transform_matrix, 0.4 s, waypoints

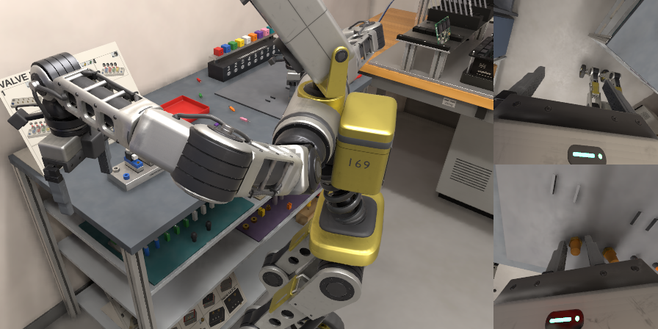R 224 -623 30, 0 0 -100, 19 -98 0, 35. L 385 383 317, 0 0 -100, 0 -100 0, 110. Base. Camera -65 878 805, 24 -77 -59, -95 -30 1
right matrix: 0.982 0.191 0.002 0.224 0.191 -0.982 -0.002 -0.623 0.002 0.002 -1.000 0.030; gripper: 0.035
left matrix: 1.000 0.001 0.001 0.385 0.001 -1.000 0.000 0.383 0.001 0.000 -1.000 0.317; gripper: 0.110
base: 0.000 0.000 0.000

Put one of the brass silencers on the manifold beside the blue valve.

right matrix: 0.982 0.190 0.002 0.224 0.190 -0.982 -0.002 -0.623 0.002 0.002 -1.000 0.034; gripper: 0.015
left matrix: 1.000 0.001 0.001 0.385 0.001 -1.000 0.000 0.382 0.001 0.000 -1.000 0.317
